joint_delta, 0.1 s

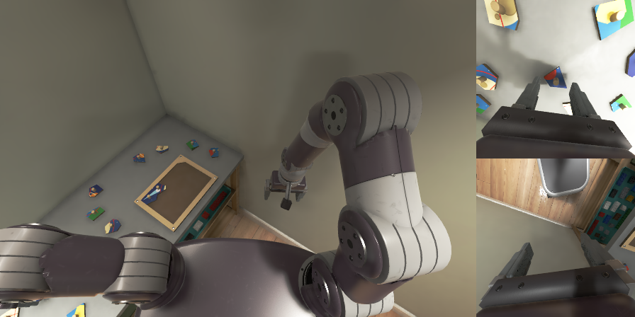R joints -14 14 31 121 0 14 13, 327 -123 923, 0 0 -100, 0 100 0, 94. L joints 96 57 16 82 0 26 0, 16 631 806, 0 0 -100, -100 -9 0, 58. Torso joints 734. Base. Camera 11 7 1598, 56 3 -83, 6 -100 0

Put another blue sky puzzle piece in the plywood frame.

L500506501495500498501491 B500500500
